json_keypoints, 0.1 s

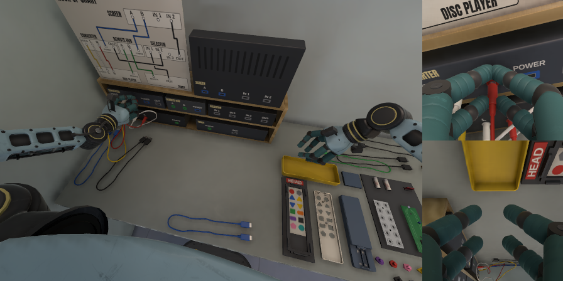R 511 -193 920, -4 50 -86, -100 -8 0, 20, tips 19 -18 131, 19 18 131, -19 18 131, -19 -18 131. L 524 474 954, 96 10 -25, 4 -97 -23, 0, tips 19 4 130, 19 -5 130, -19 -10 130, -19 11 130. Base. Head 17 54. Camera 121 22 1420, 56 17 -81, 29 -96 0
{"right": {"points": [515.7, -253.3, 1024.0, 531.4, -191.7, 920.2, 491.2, -194.8, 920.2], "thumb": [18.5, -18.0, 131.0], "index": [18.6, 18.5, 131.1], "middle": [-18.6, 18.0, 131.3], "ring": [-18.6, -18.3, 130.8]}, "left": {"points": [408.5, 462.2, 983.6, 524.6, 464.0, 951.7, 523.9, 483.4, 956.4], "thumb": [18.5, 4.0, 129.5], "index": [18.6, -5.4, 130.0], "middle": [-18.6, -10.4, 130.3], "ring": [-18.6, 10.6, 130.4]}, "base": [0.0, 0.0, 0.000], "head": [0.299, 0.950]}

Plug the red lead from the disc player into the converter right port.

{"right": {"points": [516.4, -253.3, 1023.6, 532.1, -191.6, 919.9, 491.8, -194.7, 919.8], "index": [18.6, 18.0, 131.1], "middle": [-18.6, 18.2, 131.1], "ring": [-18.6, -18.6, 130.8]}, "left": {"points": [412.8, 461.9, 984.2, 529.0, 463.6, 952.9, 528.3, 483.0, 957.6], "thumb": [18.5, -18.1, 115.2], "index": [18.6, 28.2, 103.9], "middle": [-18.6, 25.1, 105.1], "ring": [-18.6, -24.7, 105.3]}}
